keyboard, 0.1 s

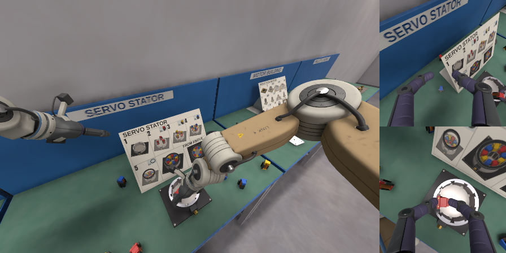R -41 500 242, -38 90 21, 48 0 88, 17, tips 0 -17 145, 0 17 145. L -310 276 329, 10 71 69, 99 0 -15, 36, tips 0 27 146, 0 -26 147. Base. Head -1 37. Camera 612, 0 60 80, 100 0 0

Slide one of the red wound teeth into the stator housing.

R> f1 x15
